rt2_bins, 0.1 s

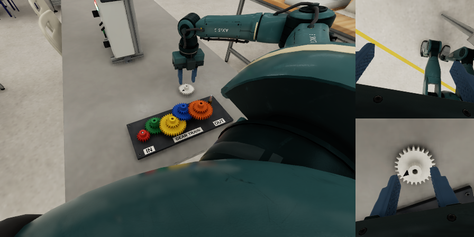R 416 -479 57, 0 0 -100, -55 -83 0, 44. L 376 347 339, 0 0 -100, 0 -100 0, 110. Base. Head -48 52. Camera 80 -56 476, 42 -46 -78, -74 -68 0

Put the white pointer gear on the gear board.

0 127 128 124 128 128 128 160 128 128 128 128 128 128 0 128 128 128 128 128
